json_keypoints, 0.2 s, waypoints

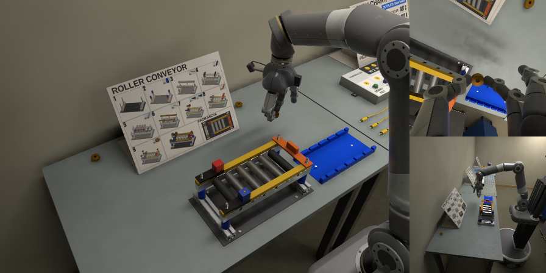R 585 -96 979, 2 -3 -100, 43 -90 4, 24, tips 0 -25 176, 30 95 176, 0 23 178, -30 94 176. Base. Camera -20 523 1635, 64 -38 -67, -52 -85 -1
{"arm": {"points": [582.7, -91.8, 1099.3, 575.2, -76.1, 978.5, 594.3, -115.8, 980.2], "thumb": [0.0, -24.7, 175.8], "index": [30.3, 94.7, 175.6], "middle": [0.0, 22.8, 177.6], "ring": [-30.3, 94.4, 176.2]}, "base": [0.0, 0.0, 0.000]}

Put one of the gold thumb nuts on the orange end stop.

{"arm": {"points": [520.4, -81.7, 1110.0, 514.1, -73.9, 989.5, 532.0, -97.5, 990.7], "thumb": [0.0, -16.1, 173.2], "index": [30.3, 95.2, 175.6], "middle": [0.0, 9.3, 173.1], "ring": [-30.3, 94.3, 176.2]}}
